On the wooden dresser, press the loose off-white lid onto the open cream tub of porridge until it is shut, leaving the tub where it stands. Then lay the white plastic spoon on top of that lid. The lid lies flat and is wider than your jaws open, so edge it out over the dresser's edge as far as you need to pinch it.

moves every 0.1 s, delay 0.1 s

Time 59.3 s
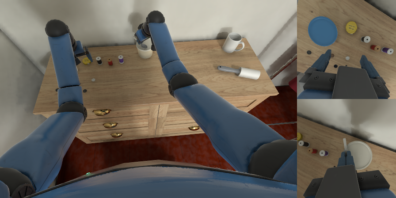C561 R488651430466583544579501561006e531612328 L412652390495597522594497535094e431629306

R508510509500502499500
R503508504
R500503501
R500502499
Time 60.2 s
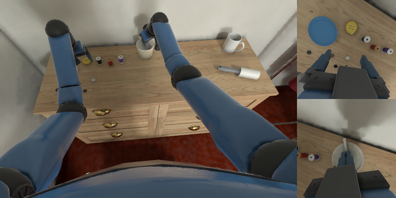C561 R493656436468583546582500558006e532608332 L412652390495597522594497535094e431629306

hold
hold
hold
hold
R500497499501500501500
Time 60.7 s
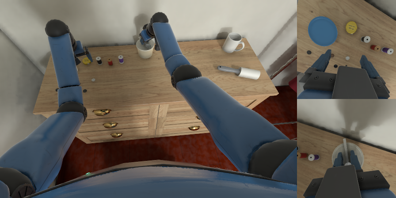C561 R493656436468583546582500558026e532607332 L412652390495597522594497535094e431629306

R500493499
R501486497502500501500
R502478494504500501500
R505474486504500501540
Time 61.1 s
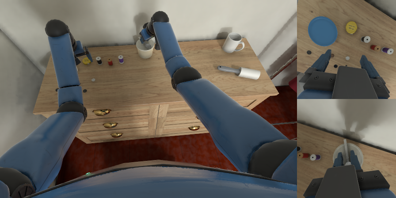C561 R493652435467582547582500558026e533610330 L412652390495597522594497535094e431629306

R508470477505500501540
R510470470505500502540
R510472468504499502540
R508477473503499501540
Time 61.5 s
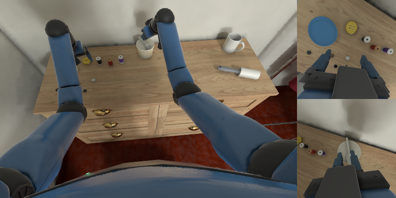C561 R496640426465577553582497557034e536623322 L412652390495597522594497535094e431629306

R506484481502500501540
R503491489501500500532
hold
R499500499500500500500
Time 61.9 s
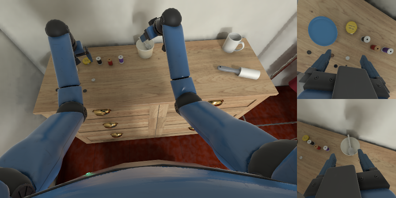C561 R499632417464575556582496558078e537628317 L412652390495597522594497535094e431629307

hold
hold
hold
hold
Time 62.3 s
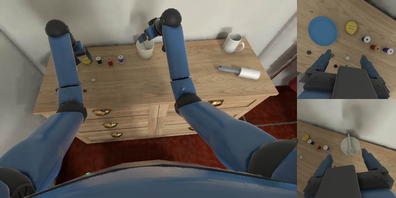C561 R499632417464575556582496558094e537629317 L412652390495597522594497535094e431629306

hold
hold
hold
hold
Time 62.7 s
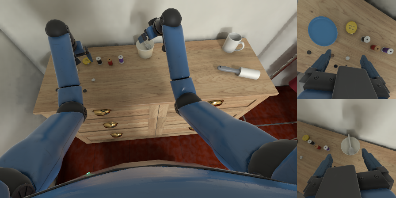C561 R499632417464575556582496558094e537629317 L412652390495597522594497535094e431629306

hold
hold
hold
hold
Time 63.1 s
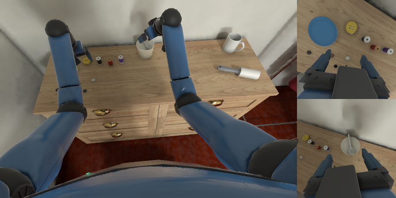C561 R499632417464575556582496558094e537629317 L412652390495597522594497535094e431629306

done
